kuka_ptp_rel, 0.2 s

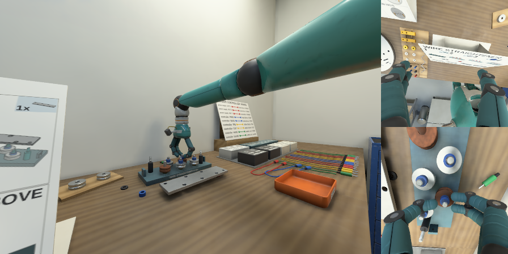R joints 96 59 -89 49 104 -81 5, 613 -397 46, 0 -1 -100, 100 7 0, 22, tips 0 -21 129, 12 19 131, -12 19 131. L joints 131 69 -84 71 -65 114 -55, 488 283 377, 0 0 -100, 0 -100 0, 126, tips 0 75 145, 12 -74 147, -12 -74 147. Torso joints 463. Base. Head -41 2. Camera 175 -60 201, 75 -66 -4, -66 -75 0

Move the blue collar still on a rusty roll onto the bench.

R: PTP_REL {A1 -0.49, A2 -0.20, A3 0.07, A4 -0.15, A5 -0.10, A6 0.42, A7 -0.07}
R: GRIP(22.7)
